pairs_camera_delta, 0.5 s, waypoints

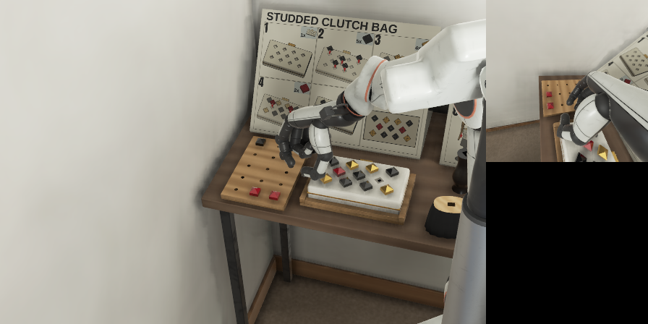R 120 21 1454, -16 88 44, -61 -44 66, 12, tips 24 43 155, 24 91 157, 9 61 105, -14 57 94, -30 55 85. Camera 1026, -9 -76 -65

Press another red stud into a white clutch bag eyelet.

position x=-89 y=+25 z=+11 rotation rx=-0.8 ry=-6.9 rz=-4.9 grip=-1 thumb thumb_x=+0 thumb_y=+0 thumb_z=+0 index index_x=+0 index_y=+0 index_z=-1 middle middle_x=+0 middle_y=+1 middle_z=+0 ring ring_x=+0 ring_y=+0 ring_z=+0 little little_x=+0 little_y=+0 little_z=+0
